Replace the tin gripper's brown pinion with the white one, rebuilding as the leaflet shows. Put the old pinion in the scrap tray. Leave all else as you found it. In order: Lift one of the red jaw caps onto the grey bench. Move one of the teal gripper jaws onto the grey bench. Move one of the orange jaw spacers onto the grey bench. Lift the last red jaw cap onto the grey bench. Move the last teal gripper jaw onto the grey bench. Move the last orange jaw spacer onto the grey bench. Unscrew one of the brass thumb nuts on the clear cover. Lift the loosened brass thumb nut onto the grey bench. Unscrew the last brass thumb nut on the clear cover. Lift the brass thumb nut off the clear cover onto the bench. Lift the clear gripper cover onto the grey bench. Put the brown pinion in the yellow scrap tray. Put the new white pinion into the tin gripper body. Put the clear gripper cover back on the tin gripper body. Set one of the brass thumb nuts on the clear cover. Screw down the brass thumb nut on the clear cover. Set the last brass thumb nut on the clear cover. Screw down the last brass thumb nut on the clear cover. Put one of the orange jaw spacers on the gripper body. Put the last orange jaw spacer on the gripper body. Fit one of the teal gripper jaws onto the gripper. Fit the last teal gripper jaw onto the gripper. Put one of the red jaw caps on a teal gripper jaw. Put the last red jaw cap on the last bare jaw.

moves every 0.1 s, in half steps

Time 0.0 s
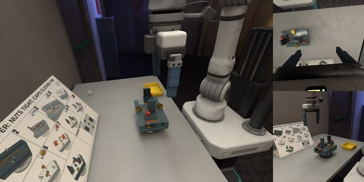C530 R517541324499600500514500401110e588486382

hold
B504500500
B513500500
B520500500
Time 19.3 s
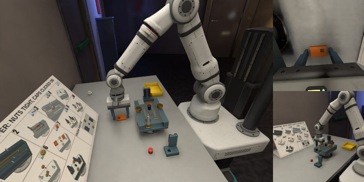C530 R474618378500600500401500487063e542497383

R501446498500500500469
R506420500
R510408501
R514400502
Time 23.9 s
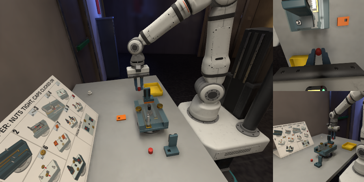C530 R500591404501600499401500487018e580486389

R469584547
R478592533
R486592521
R493578510
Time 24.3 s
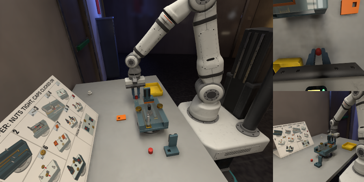C530 R495610410501600500401501487018e563489394

R497556503
R500536500
R502522501
R500510500
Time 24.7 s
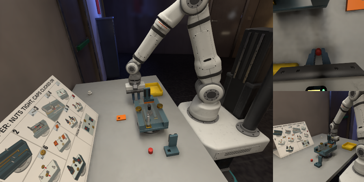C530 R495617411500600500401500487018e556491395

hold
hold
R500504500500500500515
R500504500500500500514
hold
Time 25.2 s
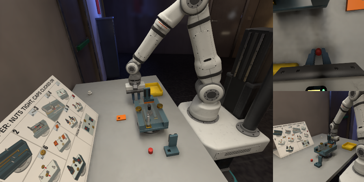C530 R495617411500600500401500487024e556491395

hold
hold
hold
hold
hold
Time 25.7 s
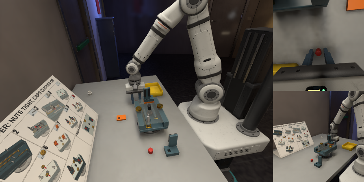C530 R495618411500600500401500487032e556491395

R500472500
R501444496500500500533
R508420488
R513410477
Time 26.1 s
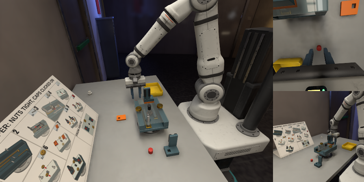C530 R496605409500600500401500487032e564489393

R521406464
R526410454
R531420444
R535430437
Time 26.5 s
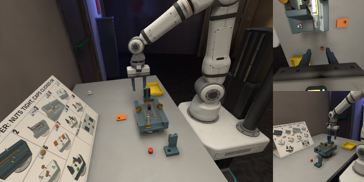C530 R502587398500600501401500487050e581486388

R540448428
R541470425
R540508428
R535542439
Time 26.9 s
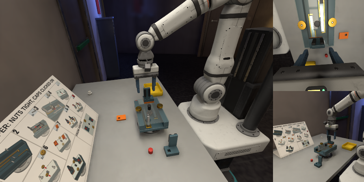C530 R510583383500600501401500487065e593486388

R519554464
R506548487
R501528498
R500510500
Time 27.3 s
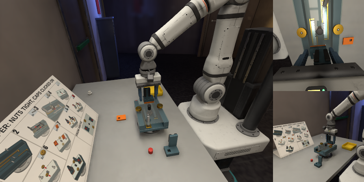C530 R511591380500600500401500487065e590486388

hold
hold
R500500500500500500460
R502500501500500500460
R502500501500500500460
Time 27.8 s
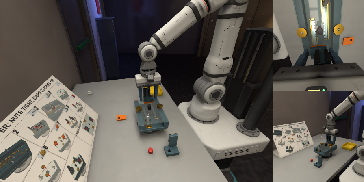C530 R511592380500600500401500487058e590486388

R500500500500500500460
R500500500500500500460
R500500500500500500490
R500500500500500500490
R500500500500500500490
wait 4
R500478500
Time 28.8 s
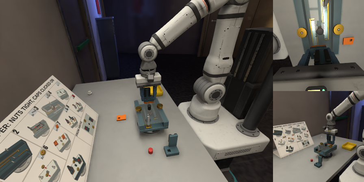C530 R511592380500600500401500487049e591486388

R500456500
R498438501
R490434505
R468450524
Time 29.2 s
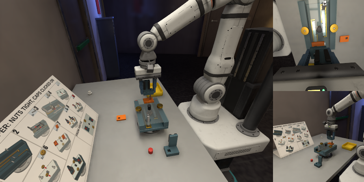C530 R511580381500600500401500487049e596486388

R448474543
R429496556
R421508562
R421522564
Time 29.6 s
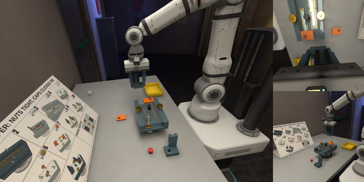C530 R497577392500600500401500487049e583486388

R424536561
R431552557
R437564550
R448578543
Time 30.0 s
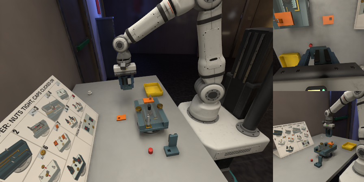C530 R483588404501600500401500487049e564488391

R459588534
R470594524
R478596517
R489582507
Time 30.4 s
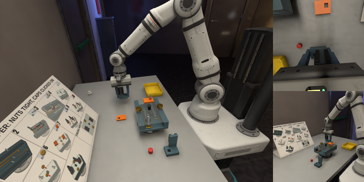C530 R475607410500600500401500487049e548494395

R497562503
R500538500
R500522500
hold
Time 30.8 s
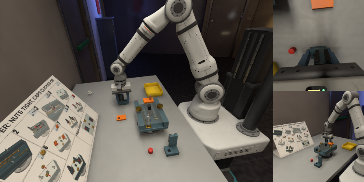C530 R475617411500600500401500487049e542497397

R502502499
hold
hold
R502504501500500500515
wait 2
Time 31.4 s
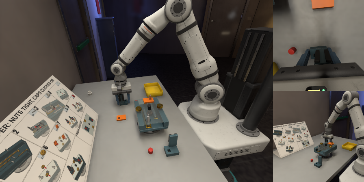C530 R475617411500600500401500487059e542497397

hold
hold
hold
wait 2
R501472498
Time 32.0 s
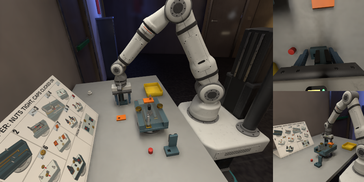C530 R475617411500600500401500487064e542497397

R501442498500500500503
R500416500
R500404500
R506398495
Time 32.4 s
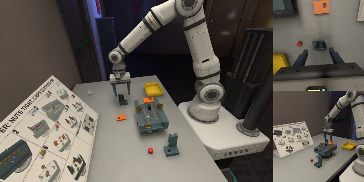C530 R475599411500600500401500487067e551493395

R516400488500500500495
R535416473
R555436456
R571462444
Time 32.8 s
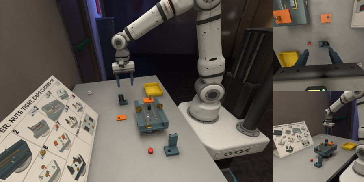C530 R484582403499600501401499487062e566488391

R579482438
R581494436
R582498434
R581500436
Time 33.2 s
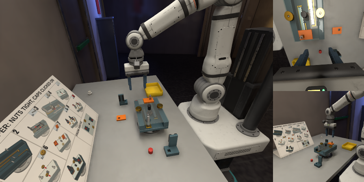C530 R501581389499600501401499487062e584486388

R576508439
R557532456
R533554474
R512560489
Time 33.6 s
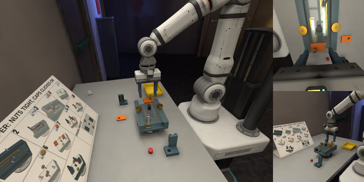C530 R511589381500600501401500487062e593486388

R503550497
R500528500
hold
hold
hold
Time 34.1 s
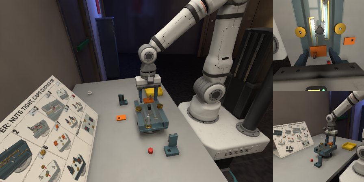C530 R511594381500600500401500487062e589486388

R500500500
hold
R500500500500500500460
R500500500500500500460
R500500500500500500460
R500500500500500500460
R500500500500500500460
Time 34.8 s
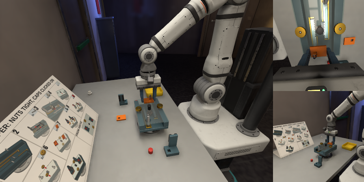C530 R511594381500600500401500487049e589486388

R500500500500500500490
R500500500500500500490
R500500500500500500490
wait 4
R500478500
R500456500
R500446500
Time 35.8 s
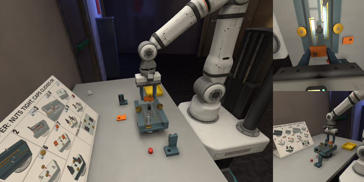C530 R511590381500600500401500487049e592486388

R493448502
R469464514
R444484527
R423506536
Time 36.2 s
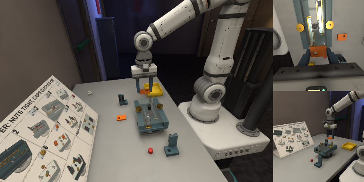C530 R505582384500600500401500487049e590486388

R413518539
R416538538
R423556534
R438574528
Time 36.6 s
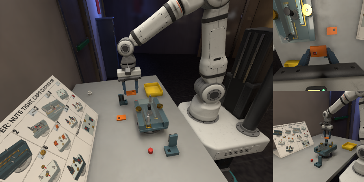C530 R488589392500600500401500487049e569487388

R451586523
R466594515
R478594510
R490578505
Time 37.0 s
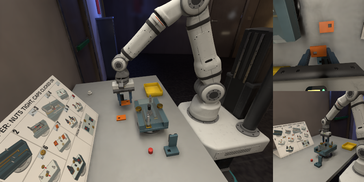C530 R480608396500600500401500487049e552492390

R498558501
R500538500
R500522500
R500510500
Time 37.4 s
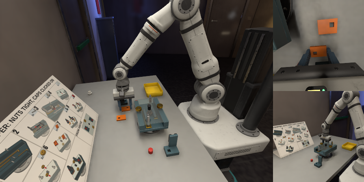C530 R479618396500600500401500487049e546495391

hold
hold
R501504498500500500514
hold
